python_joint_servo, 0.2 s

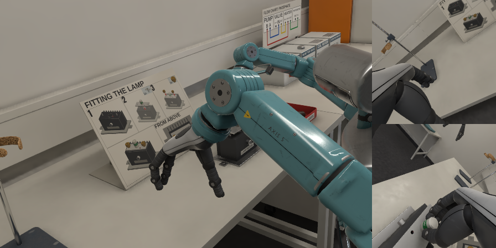R joints 127 48 -83 91 126 -79 -35, 533 -168 126, 2 3 -100, 12 99 3, 14, tips 16 32 124, 24 62 126, 7 61 126. L joints 38 120 18 106 117 -82 23, 429 398 233, 0 0 -100, -100 0 0, 96, tips 15 12 123, 21 -106 124, 4 -106 125. Torso joints 138. Base. Camera 140 911 603, 44 -81 -39, -89 -44 -10
right.servo_j([2.217, 0.839, -1.446, 1.587, 2.202, -1.380, -0.614])
right.gripper.move(0.014)
right.move_thumb(0.016, 0.032, 0.124)
right.move_index(0.024, 0.062, 0.126)
right.move_middle(0.007, 0.061, 0.126)
left.servo_j([0.668, 2.088, 0.310, 1.855, 2.046, -1.427, 0.403])
left.gripper.move(0.096)
left.move_thumb(0.015, 0.012, 0.123)
left.move_index(0.021, -0.106, 0.124)
left.move_middle(0.004, -0.106, 0.125)
torso.move(0.138)
base.move(0.000, 0.000, 0.000)

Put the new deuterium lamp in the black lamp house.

right.servo_j([2.200, 0.848, -1.447, 1.604, 2.193, -1.366, -0.616])
right.gripper.move(0.000)
right.move_thumb(0.017, 0.042, 0.122)
right.move_index(0.023, 0.055, 0.124)
right.move_middle(0.006, 0.057, 0.124)
left.servo_j([0.668, 2.088, 0.310, 1.856, 2.045, -1.427, 0.404])
